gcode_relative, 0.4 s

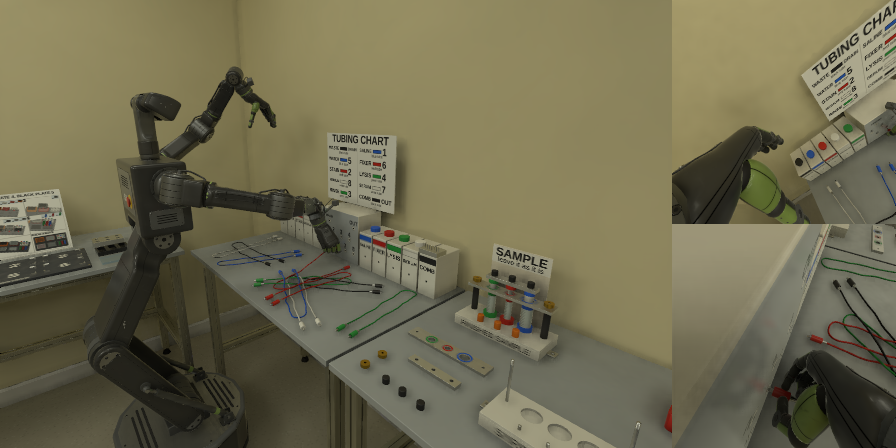R 641 -231 887, 39 39 -84, -1 -91 -42, 2, tips 18 34 106, 19 57 109, 6 45 63, -10 43 56, -22 42 51. L 517 105 1407, 0 0 -100, -100 0 0, 96, tips 15 12 123, 21 -106 124, 4 -106 125, -13 -107 122, -28 -104 102. Base. Camera -270 -1408 1445, 59 75 -28, 78 -62 -1

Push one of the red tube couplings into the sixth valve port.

T1 G91 G1 X4.8 Y1.1 Z1.2 A0.0 B0.0 C0.0 S0.0
T1 M100 (thumb) 1.3 5.9 -3.0
T1 M100 (index) 1.0 -5.8 -3.0
